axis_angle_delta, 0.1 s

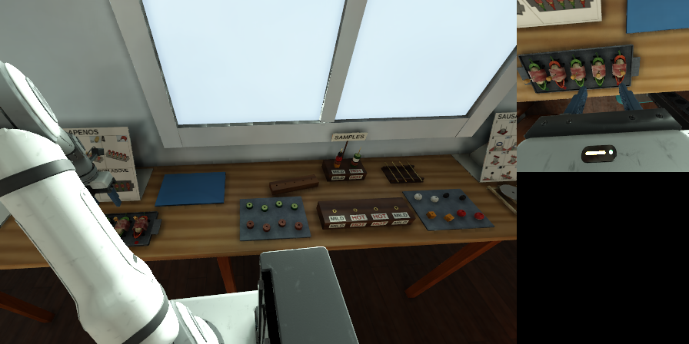R 358 -428 985, 0 0 -100, -100 3 0, 60. Base. Head -96 45. Camera -85 69 1573, -7 -70 -71, -99 10 0

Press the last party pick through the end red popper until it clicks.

position: 1.0 -0.2 0.5; rotation: 0.92 -0.36 -0.15 0.2
base: 0.0 0.0 0.0
